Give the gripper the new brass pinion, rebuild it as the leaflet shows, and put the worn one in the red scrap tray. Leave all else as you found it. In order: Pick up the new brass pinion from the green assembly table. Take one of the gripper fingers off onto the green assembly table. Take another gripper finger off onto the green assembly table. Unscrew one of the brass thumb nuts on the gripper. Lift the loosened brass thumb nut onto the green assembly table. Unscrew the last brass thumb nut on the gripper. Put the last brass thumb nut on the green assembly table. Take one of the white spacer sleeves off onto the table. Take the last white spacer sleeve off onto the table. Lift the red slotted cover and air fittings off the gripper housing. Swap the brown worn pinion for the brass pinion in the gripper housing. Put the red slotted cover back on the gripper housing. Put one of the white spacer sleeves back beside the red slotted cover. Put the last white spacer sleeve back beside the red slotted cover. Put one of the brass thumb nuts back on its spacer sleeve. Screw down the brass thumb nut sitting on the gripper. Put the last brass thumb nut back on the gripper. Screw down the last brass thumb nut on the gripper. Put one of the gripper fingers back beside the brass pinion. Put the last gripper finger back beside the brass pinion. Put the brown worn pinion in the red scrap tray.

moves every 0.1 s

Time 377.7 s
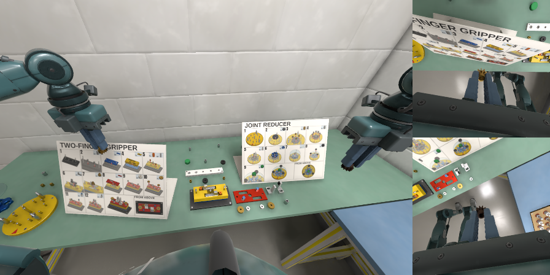C538 R598569311500600500600500491013e634533249 L423569327500600500600500490012e376528271 E505538

B502485506
B502481508
B503478510
B503474511
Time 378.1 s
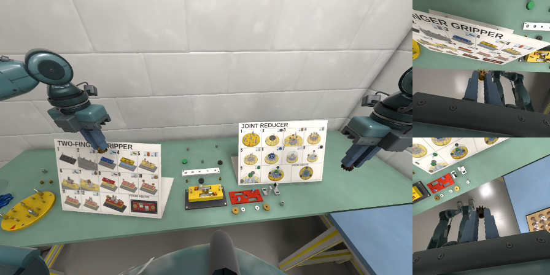C538 R598569311500600500600500491013e635533249 L423569327500600500600500490012e376528271 E505538

B504471512
B504468514
B504465515
B504463515
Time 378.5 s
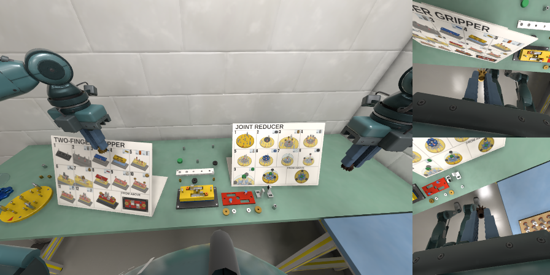C538 R598569311500600500600500491013e633533248 L423569327500600500600500490012e374528272 E505538

B505462516
B505462517
B505461517
B505461516
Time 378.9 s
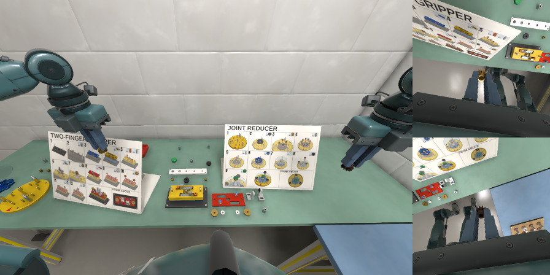C538 R598569311500600500600500491013e633533248 L423569327500600500600500490012e374528272 E505538

B505461516
B505462516
B505463516
B504465515
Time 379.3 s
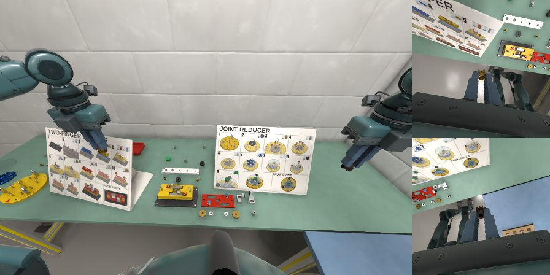C538 R598569311500600500600500491013e633534248 L423569327500600500600500490012e374528272 E505538

B504468513
B503471512
B503474511
B503477510
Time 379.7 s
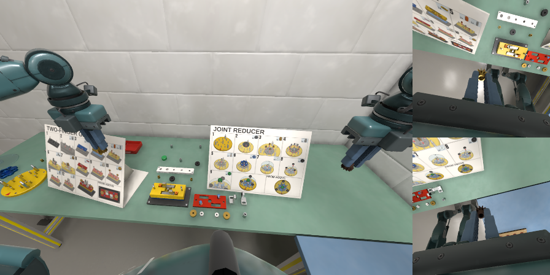C538 R598569311500600500600500491013e633534248 L423569327500600500600500490012e375528272 E505538

B503481508
B502485506
B501490504
B500494503
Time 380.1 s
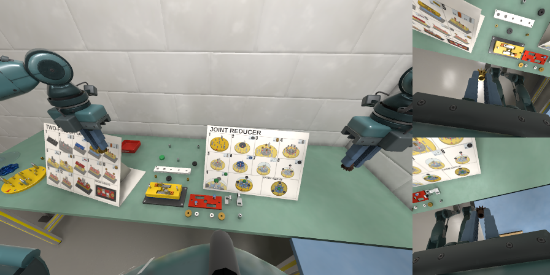C538 R598570311500600500600500491013e634533249 L423569327500600500600500491012e376528271 E505538

hold
hold
hold
hold
hold
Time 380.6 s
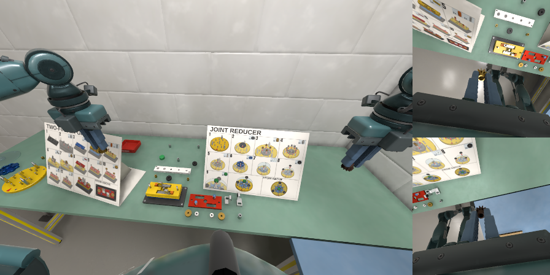C538 R598569311500600500600500491013e635533249 L423569327500600500600500490012e376528271 E505538

L504505501500508500500
L509511502500517500500
L515518503500527500500
L519522504500534500500
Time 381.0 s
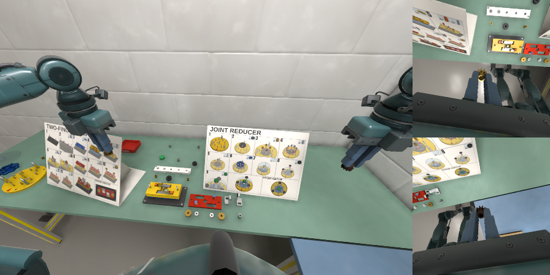C538 R598569311500600500600500491013e635534249 L427573328500600500595500469012e377529273 E505538

L521526504500539500500
L523527504500541500500e509500516
L523527505500542500500
L523527505501542500500
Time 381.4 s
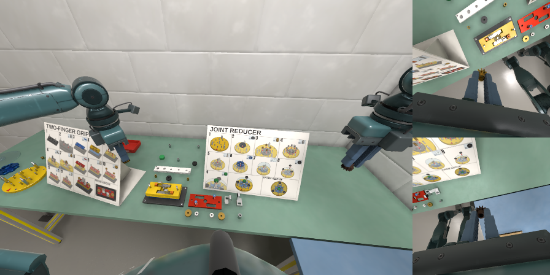C538 R598569311500600500600500491013e635533249 L435583329500600500568500426012e381529280 E505538

L523527505500542500500
L523527504500543500500
L523527505500543500500e515504520
L523528505501542500500e515504519
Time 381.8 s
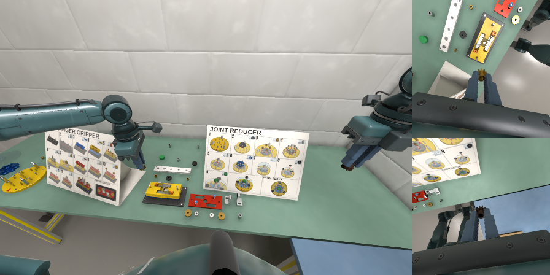C538 R598569311500600500600500491013e635533249 L446596332500600500505500400012e386532288 E505538

L523530505501542500500e517506520
L523533504500542500500
L520536504500536500500
L515537503500528500500
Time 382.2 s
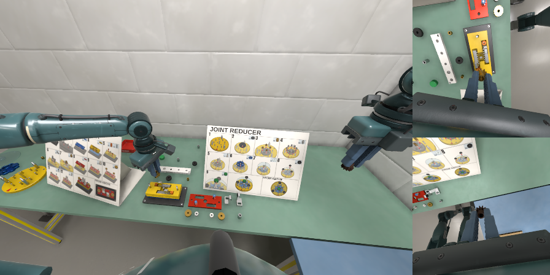C538 R598569311500600500600500491013e634533249 L455610334500600500449500414012e393536297 E505538

L509531501500517500500
L504522501501508499500
L501512500501503499500
L500504500
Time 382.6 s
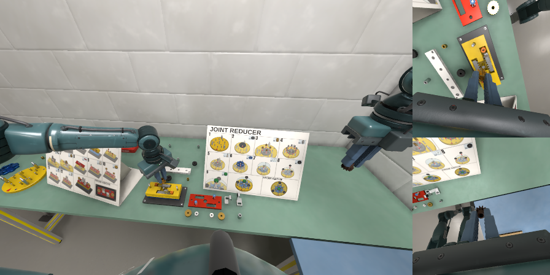C538 R598569311500600500600500491013e635533249 L457620334500600501435501424012e396540299 E505538

hold
hold
L498506498499499500500
L496513497
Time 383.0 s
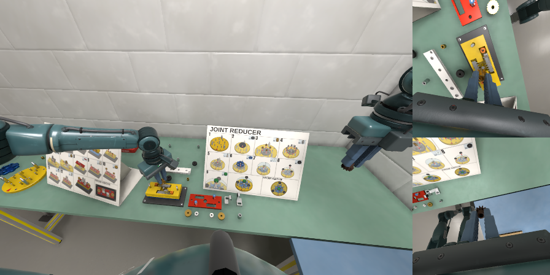C538 R598569311500600500600500491013e634533249 L457622334500600500436500423012e396541299 E505538

L497516497499499500500
L499514499
L500508500
L500503500
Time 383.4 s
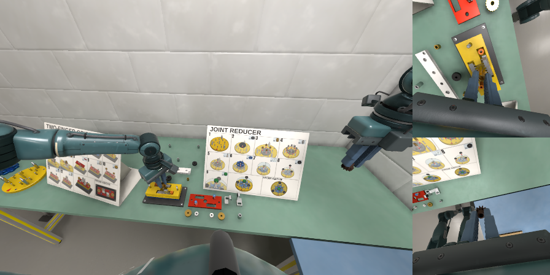C538 R598569311500600500600500491013e634533249 L457626333500600500436500423012e396543300 E505538

hold
hold
L500500500500499500500
L500501500500497500500e501497501
L500503500500496500500
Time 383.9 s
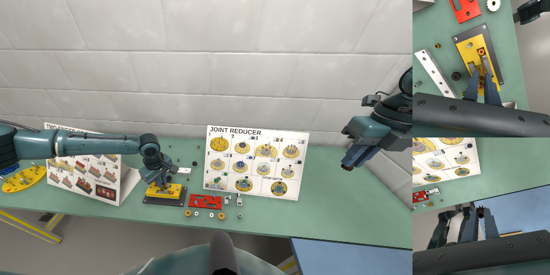C538 R598569311500600500600500491013e635534249 L457627333501600500439500421012e397543300 E505538

L500503500500496500500
L499504500500497500500
L500504500
L500505500
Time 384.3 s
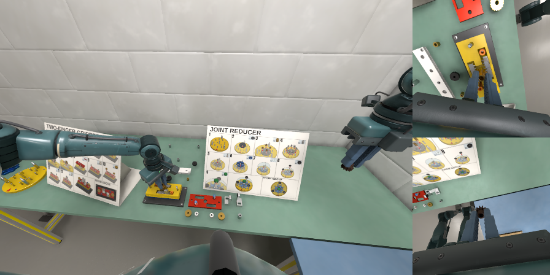C538 R598570311500600500600500491013e635534249 L456628333501600500441500419012e397544300 E505538

L500505500
L500505500
L500505500
L500505500
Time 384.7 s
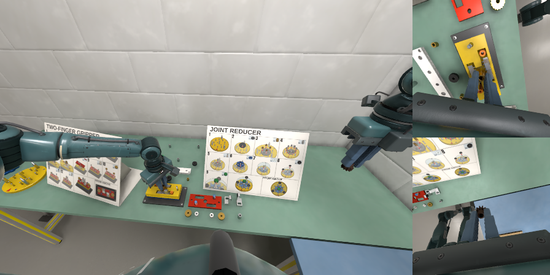C538 R598570311500600500600500491013e635534249 L456631333501600500441500419012e397545300 E505538

L500505500
L500505500
L500505500
L500505500
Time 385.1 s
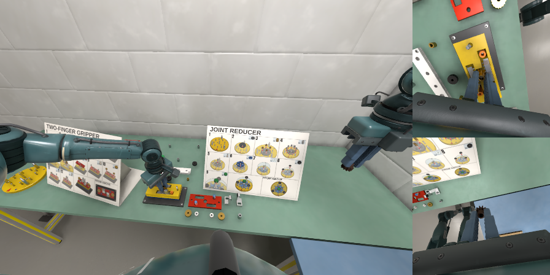C538 R598569311500600500600500491013e635534249 L456633333501600500441500419012e398546300 E505538

L500505500
hold
L500501500
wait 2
L500500500500500500510
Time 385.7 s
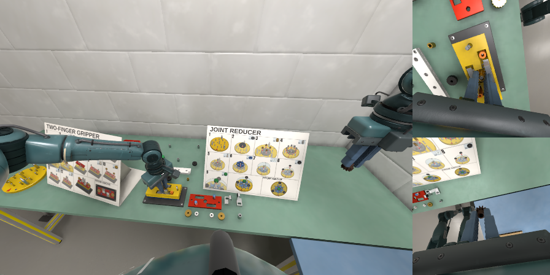C538 R598569311500600500600500491013e635534249 L456634333501600500441500419012e398547301 E505538

hold
hold
hold
hold
hold
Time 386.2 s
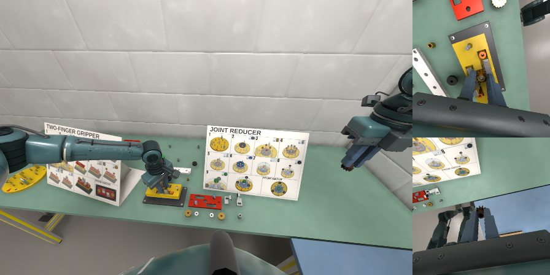C538 R598569311500600500600500491013e635534249 L456634333501600500441500419022e398547301 E505538

L500485500
L502471500500499500500
L509471499500497500500
L518480497500494500540
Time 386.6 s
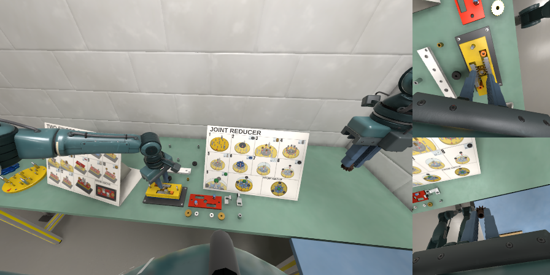C538 R598569311500600500600500491013e635534249 L459624333501600500444500417022e397543300 E505538

L533490494500489500540e521494516
L546496492500484500540
L555499491500481500536
L557500491500480500500
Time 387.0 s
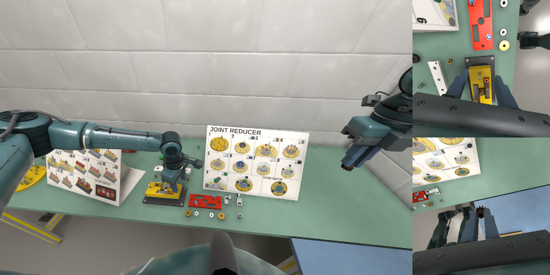C538 R598569311500600500600500491013e634533249 L478622330500600500464500407055e409542308 E505538

L558502490500480500500e548507521
L555505490500481500500e548507517
L544519492500485499500e540514511
L530532495500490499500e531520506
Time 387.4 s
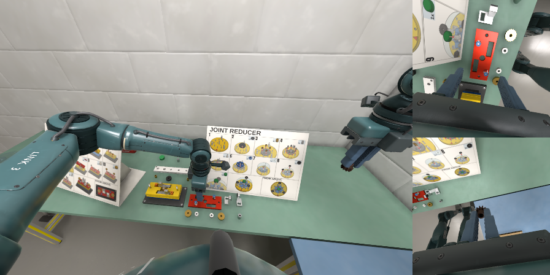C538 R598570311500600500600500491013e634534249 L497626327500600500486500401069e428547315 E505538

L514534497500495500500
L505526499
L500515500
hold
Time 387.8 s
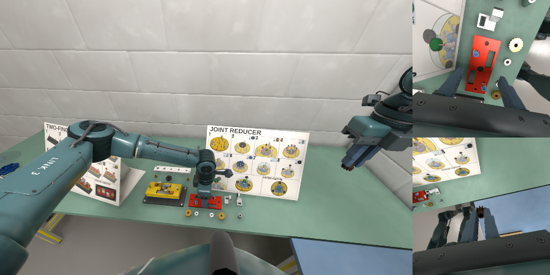C538 R598569311500600500600500491013e635533249 L501637326500600500491500400069e434553315 E505538

hold
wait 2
L499507501
L499515501500499499500
L499519500
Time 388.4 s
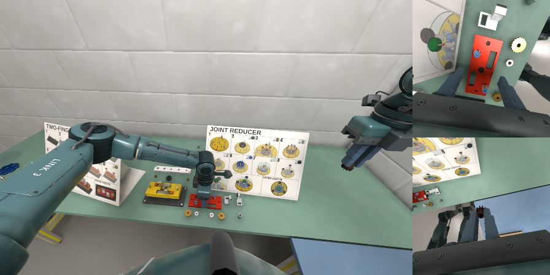C538 R598569311500600500600500491013e634533249 L501640326501600500491500400069e434555315 E505538

L499518500500500500500
L500516500
L500514499
L500509500
